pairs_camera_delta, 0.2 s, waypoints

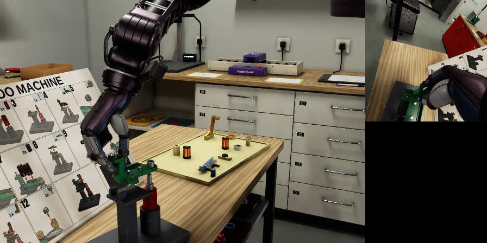R -107 66 650, 25 92 30, -87 35 -35, 1, tips 14 31 104, 21 48 106, 5 41 103, -9 36 47, -18 35 43. Base. Camera 402, 0 -96 -27

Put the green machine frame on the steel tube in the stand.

position x=-1 y=+5 z=+3 rotation rx=-1.6 ry=-2.1 rz=-1.5 grip=-1 thumb thumb_x=+4 thumb_y=+11 thumb_z=-3 index index_x=-3 index_y=-11 index_z=-4 middle middle_x=-1 middle_y=+0 middle_z=+0 ring ring_x=+0 ring_y=-1 ring_z=+0 little little_x=+0 little_y=+0 little_z=+0 | base forward=+0 left=+0 turn_left=+0.0
